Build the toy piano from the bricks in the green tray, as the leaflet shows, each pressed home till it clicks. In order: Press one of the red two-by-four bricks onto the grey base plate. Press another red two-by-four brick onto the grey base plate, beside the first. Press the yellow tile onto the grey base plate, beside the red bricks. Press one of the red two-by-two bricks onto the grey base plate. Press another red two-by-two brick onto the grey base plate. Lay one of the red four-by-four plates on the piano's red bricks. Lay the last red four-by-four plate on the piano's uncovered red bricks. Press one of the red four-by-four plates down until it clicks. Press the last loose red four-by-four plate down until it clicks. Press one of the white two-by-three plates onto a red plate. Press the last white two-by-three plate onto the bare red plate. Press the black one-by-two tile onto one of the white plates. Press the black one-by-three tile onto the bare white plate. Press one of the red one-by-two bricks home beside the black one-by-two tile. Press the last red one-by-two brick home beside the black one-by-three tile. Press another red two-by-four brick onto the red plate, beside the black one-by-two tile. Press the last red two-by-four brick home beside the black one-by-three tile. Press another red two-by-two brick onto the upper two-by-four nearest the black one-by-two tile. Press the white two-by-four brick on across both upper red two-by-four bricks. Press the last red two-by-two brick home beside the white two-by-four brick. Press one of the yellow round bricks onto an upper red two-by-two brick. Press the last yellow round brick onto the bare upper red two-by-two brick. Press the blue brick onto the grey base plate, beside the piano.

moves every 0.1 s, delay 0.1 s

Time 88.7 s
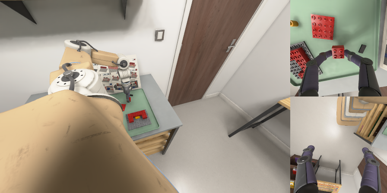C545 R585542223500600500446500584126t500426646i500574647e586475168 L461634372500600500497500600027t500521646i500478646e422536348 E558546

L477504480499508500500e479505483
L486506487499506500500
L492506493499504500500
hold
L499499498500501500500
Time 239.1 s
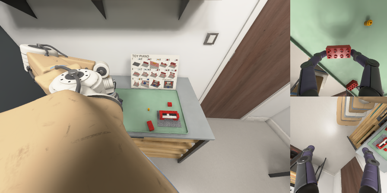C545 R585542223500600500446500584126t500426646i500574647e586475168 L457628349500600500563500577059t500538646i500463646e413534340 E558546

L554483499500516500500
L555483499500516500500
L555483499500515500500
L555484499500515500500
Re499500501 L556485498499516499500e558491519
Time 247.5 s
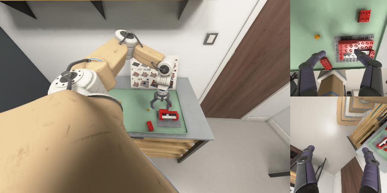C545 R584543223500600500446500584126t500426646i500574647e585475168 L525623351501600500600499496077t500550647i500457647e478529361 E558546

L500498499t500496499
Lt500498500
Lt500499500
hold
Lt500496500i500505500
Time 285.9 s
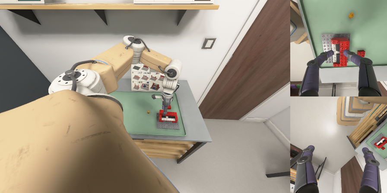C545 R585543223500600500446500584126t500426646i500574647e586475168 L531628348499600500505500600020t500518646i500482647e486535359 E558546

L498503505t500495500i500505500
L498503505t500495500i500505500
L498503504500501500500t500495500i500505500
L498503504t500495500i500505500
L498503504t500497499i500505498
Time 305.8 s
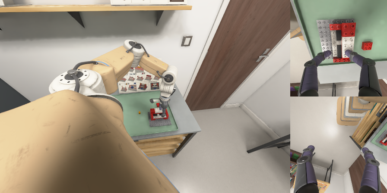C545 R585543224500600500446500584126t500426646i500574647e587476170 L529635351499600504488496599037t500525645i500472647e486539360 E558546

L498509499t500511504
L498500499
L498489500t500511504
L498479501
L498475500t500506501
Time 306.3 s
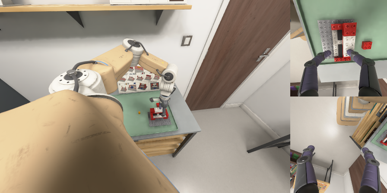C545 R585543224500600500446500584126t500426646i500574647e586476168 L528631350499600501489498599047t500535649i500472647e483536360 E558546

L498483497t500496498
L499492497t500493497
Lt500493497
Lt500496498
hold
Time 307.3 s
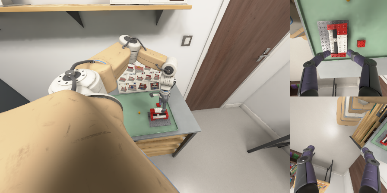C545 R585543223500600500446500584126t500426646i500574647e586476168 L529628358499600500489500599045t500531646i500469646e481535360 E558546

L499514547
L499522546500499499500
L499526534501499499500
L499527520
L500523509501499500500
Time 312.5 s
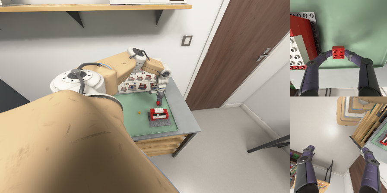C545 R585543223500600500446500584126t500426646i500574647e586476168 L528644379501600500485500599027t500521646i500478646e487544358 E558546

hold
hold
hold
L501486494e502491502
L504474488e499483503
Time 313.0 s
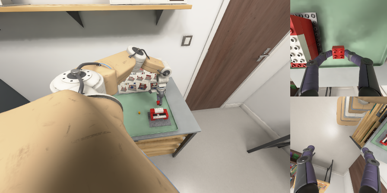C545 R585543223500600500446500584126t500426646i500574647e586475168 L529640378500600500485500599027t500521646i500478646e486542358 E558546

L509468478
L514468468500501500500
L517478461
L519490459499501501500
L514504469499501501500
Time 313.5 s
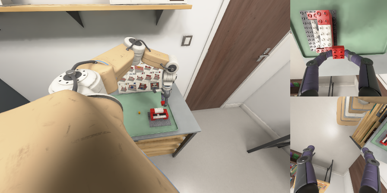C545 R585543223500600500446500584126t500426646i500574647e586476168 L536630362500600501487500599027t500521646i500478646e488536358 E558546

L507514482
L502515492499501500500
L499510497
L499504499
hold
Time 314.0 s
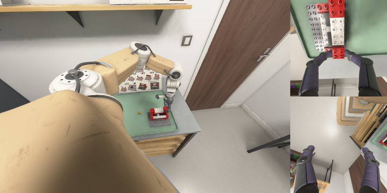C545 R585543223500600500446500584126t500426646i500574647e586476168 L538636358500600499488501599027t500521646i500478646e492540357 E558546

hold
L498499499501500499500
L496500498501501499500
L497501498
L499501499
L499501499
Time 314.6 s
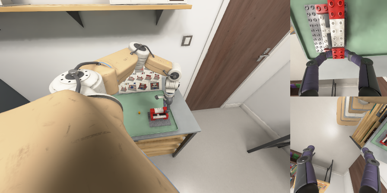C545 R585543223500600500446500584126t500426646i500574647e586476168 L538637358501600500489500599027t500521646i500478646e491540357 E558546

L499501499
L499501499
L500501499
hold
L499500499
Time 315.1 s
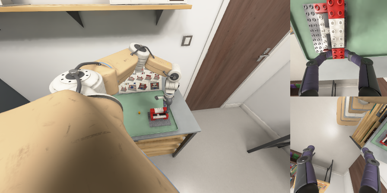C545 R585543223500600500446500584126t500426646i500574647e586476168 L538638358501600500489500599027t500521646i500478646e491541357 E558546

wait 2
L499499499t500496499i500507498
Lt500500501i500501500
L499498499t500502500i500498500
L499497498t500504500i500496500
L499492499t500504499i500496500
L499486499
L499484497t500502500
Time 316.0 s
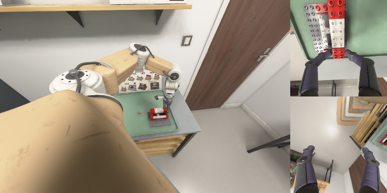C545 R585543223500600500446500584126t500426646i500574647e586476168 L537636358501600500489500599035t500526646i500474646e490539357 E558546

L499485495
L498490488
L497496482t500501500e502495499
L497499483e504498499
L498500488
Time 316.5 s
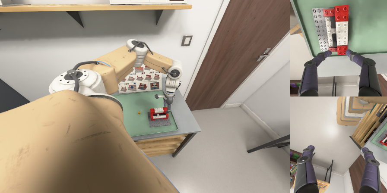C545 R585543223500600500446500584126t500426646i500574647e586476168 L537632352501600500489500599038t500528646i500473646e489537358 E558546

L498503494
L499505497
L499508499
L499508499
L499508499t500502501
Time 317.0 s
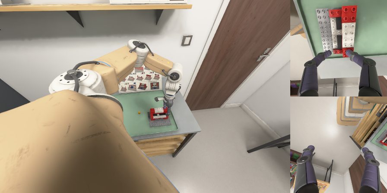C545 R585543223500600500446500584126t500426646i500574647e586475168 L536634351501600501489500599036t500526645i500473646e490538358 E558546

L499509499
Lt500503502
L498507498t500504503
Lt500505503
hold
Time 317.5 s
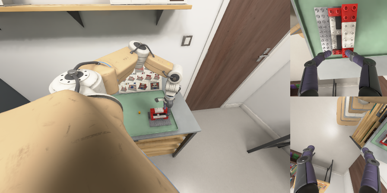C545 R585543224500600500446500584126t500426646i500574647e586476169 L537635351501600502488498599036t500525645i500473646e491539358 E558546

L498506499t500506503
L498498499
L498488499t500507503
L498479499
L498474499
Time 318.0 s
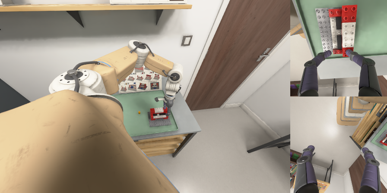C545 R585543224500600500446500584126t500426646i500574647e585475168 L536632351500600501489499599041t500531648i500473646e489536358 E558546

L499482498t500498499
L499493498t500496498
hold
hold
hold
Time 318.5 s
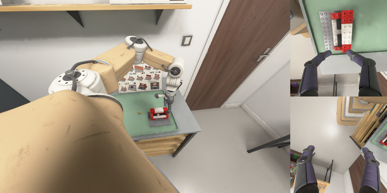C545 R585543223500600500446500584126t500426646i500574647e586475168 L536626350501600500489500599038t500528646i500473646e488534358 E558546

hold
L485500501500499500500t500495500i500505500
L469501504
L454502507500499500500
L446504510500498500500t500495499i500507498
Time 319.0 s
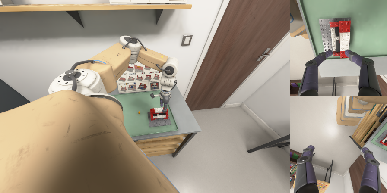C545 R585543223500600500446500584126t500426646i500574647e585475168 L524627352501600500487500599030t500523646i500477646e477535361 E558546

L443507510500498501500t500499500i500501500
L442510509500498501500
L447515508
L450521508500499500500
L464524506500498500500
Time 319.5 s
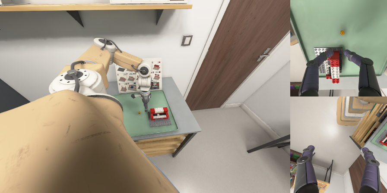C545 R585542223500600500446500584126t500426646i500574647e586475168 L495635358500600500484500599027t500522646i500479646e450538360 E558546

L478524503
L489519501500499501500
L495513499e506503501
L499505498e504500501
L500500499501499499500e501500500
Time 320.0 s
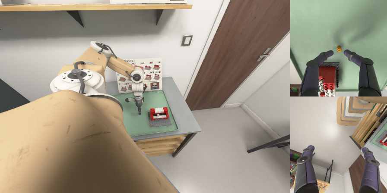C545 R585543223500600500446500584126t500426646i500574647e586476168 L489645359499600500483500598027t500522646i500479646e448540360 E558546

Le501500500
L500498499500500500500
hold
hold
hold
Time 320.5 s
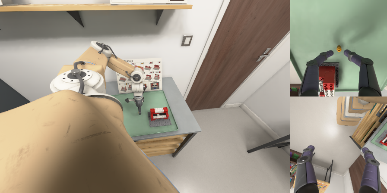C545 R585543223500600500446500584126t500426646i500574647e586476168 L489645359500600500482500598027t500522646i500479646e448540360 E558546

hold
L499505498
L499510498
L500511499
L500510499
L500506498
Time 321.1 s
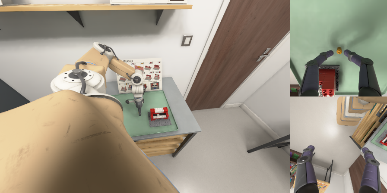C545 R585543223500600500446500584126t500426646i500574647e586476168 L489649359499600500482500598027t500522646i500479646e450542360 E558546

L500503498
L500500499
L500499499500500499500
L500498499
hold
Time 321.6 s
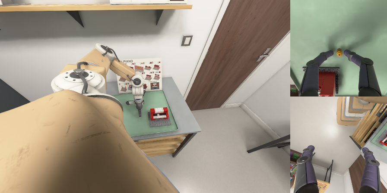C545 R585543223500600500446500584126t500426646i500574647e586476168 L489651359500600500482500598027t500522646i500479646e450543360 E558546

Lt500495500i500505500
Lt500498500i500501500
Lt500498499i500504499
Lt500496500i500504500
hold
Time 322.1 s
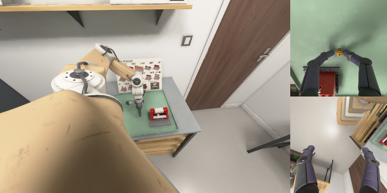C545 R585543223500600500446500584126t500426646i500574647e586476168 L489651359500600500482500598021t500519645i500481646e450543360 E558546

Li500503501
Lt500496500i500504500
Lt500496500i500505500
Lt500498499i500503498
Li500503498
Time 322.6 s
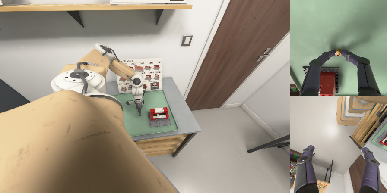C545 R585543223500600500446500584126t500426646i500574647e586476168 L489651359500600500482500598013t500515646i500485647e450543360 E558546

hold
L499498499t500496499i500504499
L499496499
L500491499
L500487499
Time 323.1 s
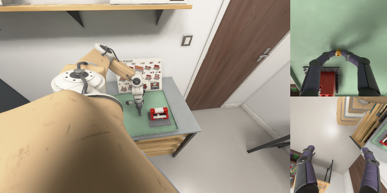C545 R585543223500600500446500584126t500426646i500574647e586476168 L489650359500600500482500598012t500514646i500485646e449542360 E558546

L500484498
L499483498
L499489499
L500495499
hold
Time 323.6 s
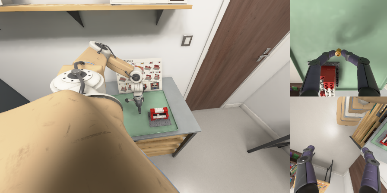C545 R585543223500600500446500584126t500426646i500574647e586476168 L489644359500600500482500598012t500514646i500485646e447540359 E558546

hold
hold
L511490496500501500500
L524481492500502500500
L535473489499502500500
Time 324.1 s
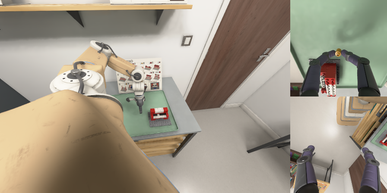C545 R585543223500600500446500584126t500426646i500574647e586476168 L496639357501600500484501599012t500514646i500485646e450539360 E558546

L541469488498502500500
L536475489498503500500
L527484491498503500500e526493502
L517494495e520495501
L509501497499501500500
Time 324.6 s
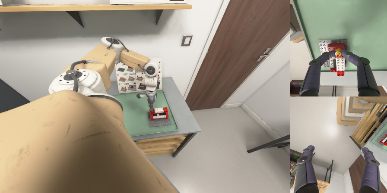C545 R585543223500600500446500584126t500426646i500574647e586475168 L511630353501600496488504599012t500514646i500485646e464535362 E558546

hold
L500500498
hold
hold
L500499499499500500500
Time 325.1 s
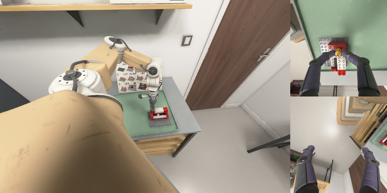C545 R585542223500600500446500584126t500426646i500574647e586475168 L512631353501600496488504599012t500514646i500485646e465536362 E558546

L500500499498500499500
L500500499
L499500499
L499501499
L500501499
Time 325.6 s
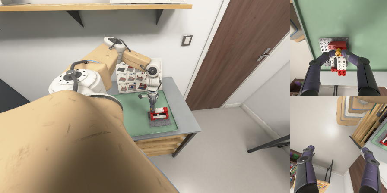C545 R585542223500600500446500584126t500426646i500574647e586475168 L512632353502600494488506599012t500514646i500485646e464536362 E558546

L500501499
hold
hold
hold
hold
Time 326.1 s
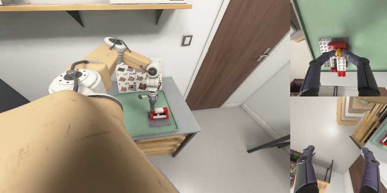C545 R585542223500600500446500584126t500426646i500574647e586475168 L512633353502600494488506599012t500514646i500485646e465537362 E558546

L500497498
L500497498499501501500
L500498498498501501500
L500500498
L500501498
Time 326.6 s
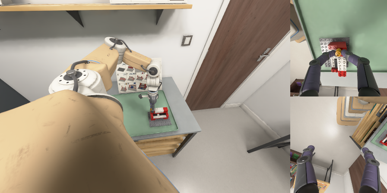C545 R585542223500600500446500584126t500426646i500574647e586475168 L512632353501600492489508599012t500514646i500485646e465537362 E558546

hold
L499500499
hold
hold
Lt500498499i500503499
L499499498t500499500i500501500
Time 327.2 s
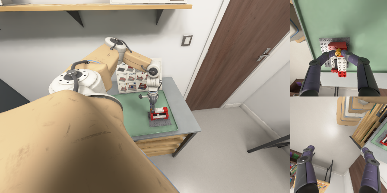C545 R585542224500600500446500584126t500426646i500574647e586475169 L512633353501600492489508599012t500514646i500485646e465537362 E558546

Lt500501500i500499500
L499497499t500503500i500497500
L499491499t500504500i500496500
L500486498501500500500
L500484497505500500500t500503500i500498500
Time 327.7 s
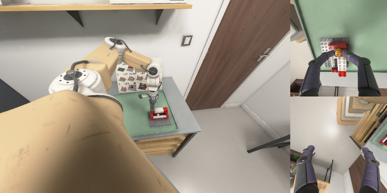C545 R585542223500600500446500584126t500426646i500574647e586475168 L512630353501600493489507599020t500518646i500481647e464535362 E558546

L501485495508500501500
L501490490
L501496486
L500499488
L500501492500500500500
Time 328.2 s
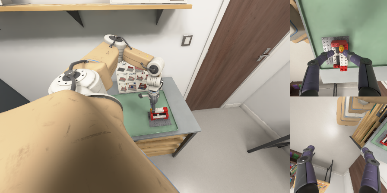C545 R585542223500600500446500584126t500426646i500574647e586475169 L512626349500600500489500599022t500520646i500481647e467534362 E558546

L500503495
L500505497
L500504499
L499504499t500501501
L499504499t500502501
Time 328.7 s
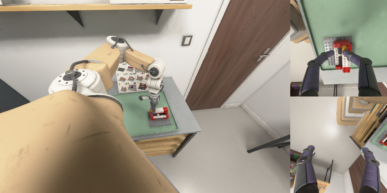C545 R585542224500600500446500584126t500426646i500574647e586475169 L513628348500600500489500599022t500519645i500481647e468535362 E558546

L499504498
hold
hold
L499499498t500502502
L499492498
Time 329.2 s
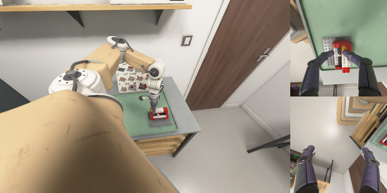C545 R585543224500600500446500584126t500426646i500574647e586475169 L513628348500600501489499599022t500519646i500481647e468535362 E558546

L499483498t500502502
Re501500501 L499477499t500500499e498485500
L499483498t500499499
hold
hold
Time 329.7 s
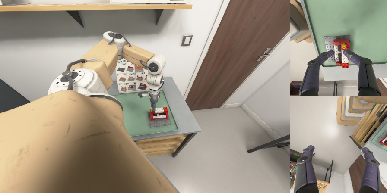C545 R585543223500600500446500584126t500426646i500574647e586476169 L513622348500600500489500599023t500520646i500481647e467531362 E558546

hold
hold
L486500502t500502500i500497500
L471502505501499500500
L458505508
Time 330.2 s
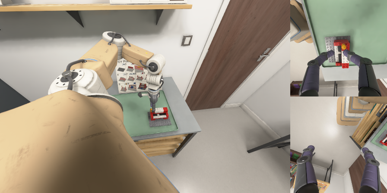C545 R585543223500600500446500584126t500426646i500574647e586475168 L508622349500600500489500599025t500521646i500480647e460532362 E558546

L450507511500499500500
L447509511
L448510511500499500500
L448511511
L448511510501499501500
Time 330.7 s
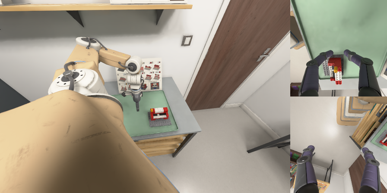C545 R585543223500600500446500584126t500426646i500574647e586476168 L482627355501600500487500599028t500522646i500478647e432536354 E558546

L447512511501498501500
L447513511e463504472
L448514511e467504472
L448514511500499500500e473503474
L449515511
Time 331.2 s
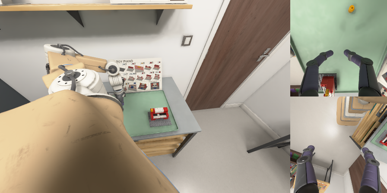C545 R585543224500600500446500584126t500426646i500574647e587476169 L454635361500600500485500599028t500522646i500478647e412537339 E558546

L450515510501499500500
L459513508
L469510506501499500500
L480508504
L488505501501499501500
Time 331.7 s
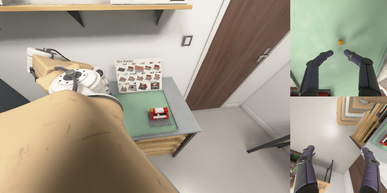C545 R585543224500600500446500584126t500426646i500574647e587476169 L431644366500600500483501599028t500522646i500478647e408537333 E558546

L494502500
hold
hold
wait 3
L501499499
hold
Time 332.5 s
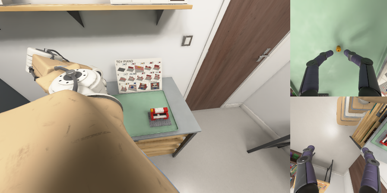C545 R585543224500600500446500584126t500426646i500574647e587476169 L430645366499600500482500598028t500522646i500478647e408537334 E558546

hold
hold
L500504498500500499500e501505501
L500510498e503507503
L500511498
L500509498
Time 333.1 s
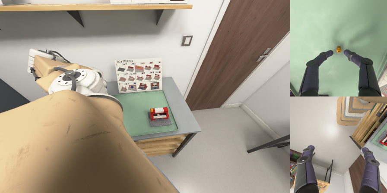C545 R585543224500600500446500584126t500426646i500574647e587476169 L430649366500600500482500598028t500522646i500478647e409539335 E558546

L500506498
L499502499
L499500499
hold
hold
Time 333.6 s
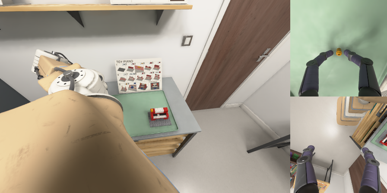C545 R585543224500600500446500584126t500426646i500574647e587476169 L430651366500600500482500598028t500522646i500478647e410540336 E558546

Lt500494500i500506500
Lt500498499i500502499
Lt500497499i500505499
Lt500495500i500505500
Lt500496501i500504501
Lt500496501i500503501
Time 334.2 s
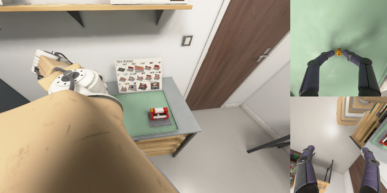C545 R585543224500600500446500584126t500426646i500574647e587476169 L430651366500600500482500598017t500517646i500483646e410540336 E558546

Lt500496500i500505500
Lt500497499i500504499
Li500504498
L500498499
L500496499
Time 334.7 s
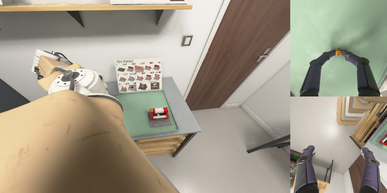C545 R585543224500600500446500584126t500426646i500574647e587476169 L430651366500600500482500598012t500515646i500486646e410540336 E558546

L500492498i500503499
L500487498
L499483499
L499482499
L500489499
